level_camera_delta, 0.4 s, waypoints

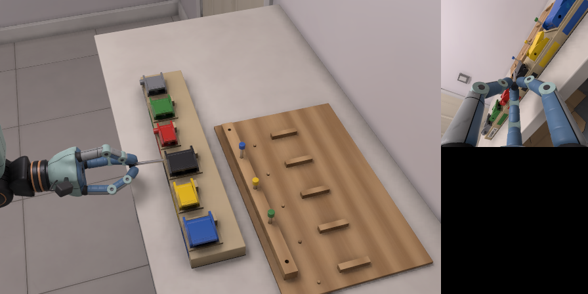R -173 726 641, 98 2 20, -2 100 0, 8, tips 0 -12 146, 11 6 146, -10 5 146. Base. Camera 794, 0 73 69, 100 0 0

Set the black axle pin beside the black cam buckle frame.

R490520514500490497492t500508496i489493493m510495494 B500500500
